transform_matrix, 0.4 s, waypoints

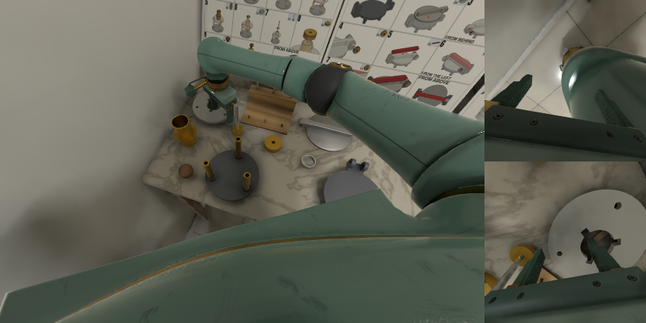R 567 -61 848, 0 0 -100, 89 45 0, 75. L 118 235 468, 0 0 -100, 0 -100 0, 110. Base. Head -15 64. Camera 127 -16 1351, 42 -11 -90, -26 -97 0
right matrix: -0.446 0.895 -0.002 0.567 0.895 0.446 0.003 -0.061 0.004 -0.001 -1.000 0.848; gripper: 0.075
left matrix: 1.000 0.001 -0.001 0.118 0.001 -1.000 0.000 0.235 -0.001 0.000 -1.000 0.468; gripper: 0.110
base: 0.000 0.000 0.000
head: -0.261 1.116

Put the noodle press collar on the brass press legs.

right matrix: -0.446 0.895 -0.002 0.568 0.895 0.446 0.003 -0.061 0.004 0.000 -1.000 0.847; gripper: 0.042
head: -0.261 1.114
